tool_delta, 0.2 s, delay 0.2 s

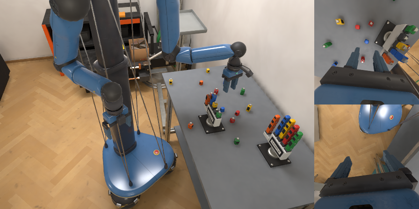R -163 781 604, 0 100 0, 73 0 68, 94. L 392 792 894, 4 100 -9, -88 0 -48, 42. Base. Camera 1770, 1 72 70, 100 -1 0

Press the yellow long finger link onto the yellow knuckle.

R500500500 L540414560505509471500 B500500500
